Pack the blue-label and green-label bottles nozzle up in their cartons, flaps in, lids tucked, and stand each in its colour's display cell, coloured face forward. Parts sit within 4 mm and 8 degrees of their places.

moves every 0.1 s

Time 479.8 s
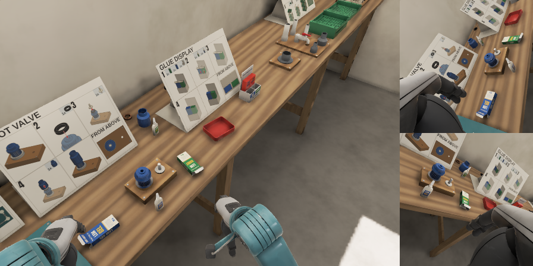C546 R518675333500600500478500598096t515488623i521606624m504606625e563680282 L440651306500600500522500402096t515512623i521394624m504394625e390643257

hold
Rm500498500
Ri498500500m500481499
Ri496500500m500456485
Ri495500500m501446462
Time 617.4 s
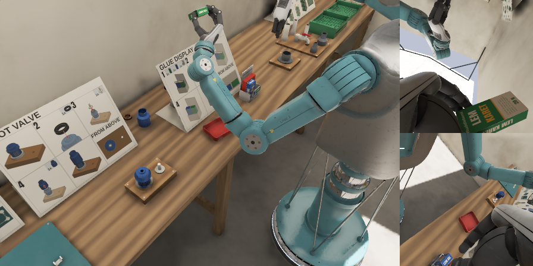C546 R581640526505599515451515414003t515533625i516560626m506544575e657601541 L502606495453451574412515454035t516479624i521430625m505429625e547672411

L477477478512484500500
L477477479512485500500
L478479478512484499500e507504513
L480483477511484498500e509505512
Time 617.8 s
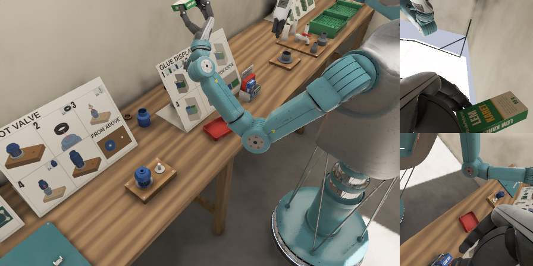C546 R581640526505599515451516414003t515533625i516560626m506544575e657601541 L491596484438440551425525438035t515479624i521430625m505429625e550674415

L480487477510483497500e508505509
L480490477509483496500e507505507
L481494477508483495500e507505505
R500500500 L482495477508483494500e507504502
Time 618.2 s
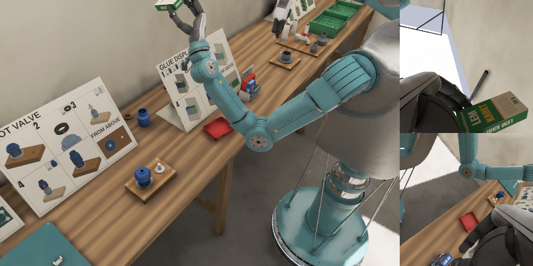C546 R581641526505599515451516414003t515533625i516560626m506544575e657602541 L482592473425439526444537426035t515479624i521430625m505429625e553676417

L483498477507483493500e505503498
L484501478506484492500e502503492
L488504483505486492500e501502490
L492504488504489493500e507503507
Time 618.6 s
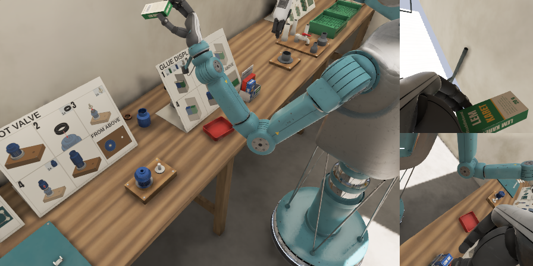C546 R581641526505599515451516414003t515533625i516560626m506544575e657602541 L475592463415447502467549419035t515479624i521430625m505429625e554677415

L494504491503491494500e516504531
L495504495502494495500e514503531
Le506501515
hold
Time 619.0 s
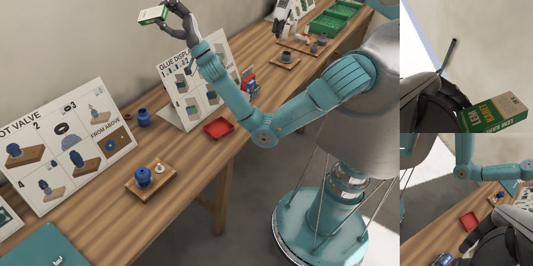C546 R581641526505599515451515414003t515533625i516560626m506544575e657602541 L473594460412453493478554418035t515479624i521430625m505429625e558678424

hold
hold
Le506499513
Le512496530
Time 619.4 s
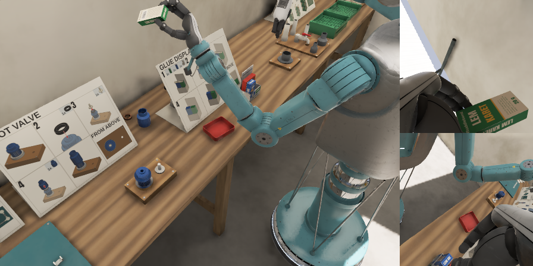C546 R581640526505599515451516414003t515533625i516560626m506544575e657601541 L473594460412453493478553418035t515479624i521430625m505429625e559678426

Le515492542
Le516487546
L500500500500499500500e515482546
Le514477545
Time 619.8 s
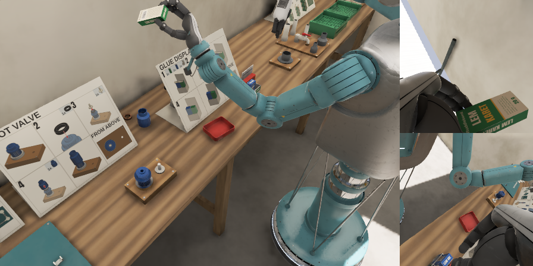C546 R581641526505599515451516414003t515533625i516560626m506544575e657601541 L473594460412452492478553418035t515479624i521430625m505429625e566673445

Le513473543
Le511468541
Le509465537
Le507463533
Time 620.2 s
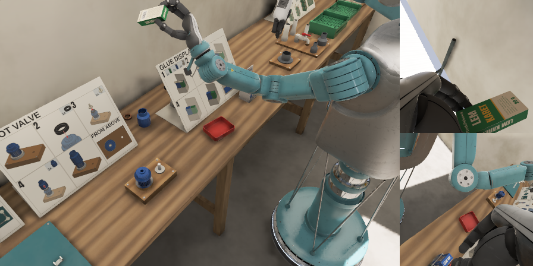C546 R581641526505599515451516414003t515533625i516560626m506544575e657601541 L473594460413452492478553418035t515479624i521430625m505429625e571660462

Le505460530
Le503458526
Le501457522
Le500455518
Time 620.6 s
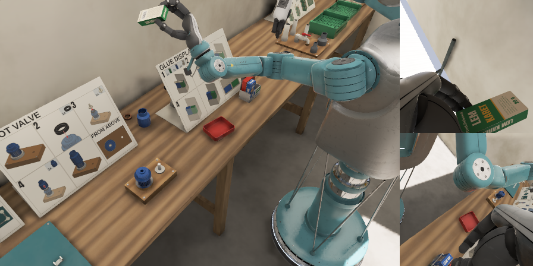C546 R581641526505599515451516414003t515533625i516560626m506544575e657602541 L473594460413452492478553418035t515479624i521430625m505429625e572642473

Le498454514
Le496454510
Le495454506
Le493454502
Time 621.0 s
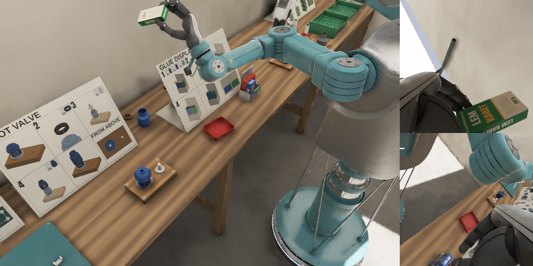C546 R581641526505599515451516414003t515533625i516560626m506544575e657601541 L473594460413452492478553418035t515479624i521430625m505429625e571623478

Le491454498
Le490455495
Le489455491
L499501500499500499500e490457489
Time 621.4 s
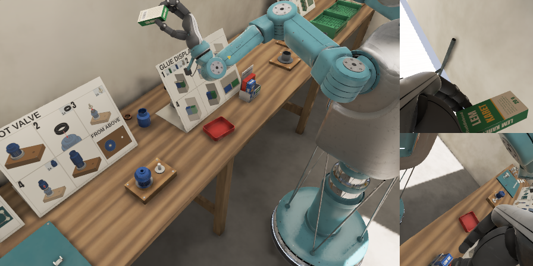C546 R581641526505599515451515414003t515533625i516560626m506544575e657601541 L473594460413452492478553418035t515479624i521430625m505429625e567604476

L499507500499497494500e496462490
L498516502499493487500e506468493
L501523509498492483500e513471495
L506528516496495482500e517471496
